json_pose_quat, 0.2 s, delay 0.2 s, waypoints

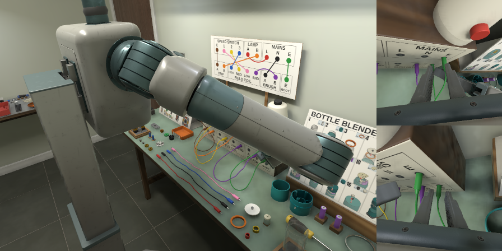R 623 -172 924, 51 45 -74, -4 -84 -54, 27. L 616 -122 1005, 51 -44 -74, 3 -85 53, 27. Camera -158 -741 1592, 49 74 -45, 81 -58 -7
{"right": {"position": [0.623, -0.172, 0.924], "rotation": [0.265, -0.928, 0.090, -0.248], "gripper": 0.027}, "left": {"position": [0.616, -0.122, 1.005], "rotation": [0.263, 0.928, 0.088, 0.249], "gripper": 0.027}}

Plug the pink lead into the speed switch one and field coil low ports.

{"right": {"position": [0.587, -0.200, 0.973], "rotation": [0.190, -0.926, 0.214, -0.247]}, "left": {"position": [0.567, -0.017, 1.009], "rotation": [0.188, 0.925, 0.213, 0.251]}}
